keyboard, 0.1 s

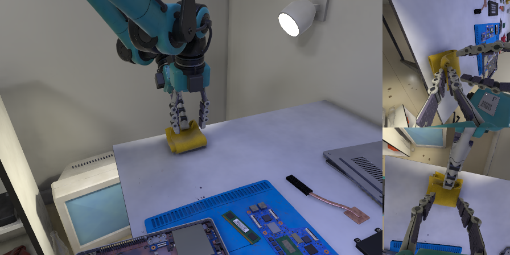R -16 335 620, -5 99 13, 95 0 32, 57. L -34 360 665, 21 74 -64, 24 -67 -70, 6. Camera 403, -2 49 87, 100 4 0

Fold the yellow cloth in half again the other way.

R> f4 L> x2
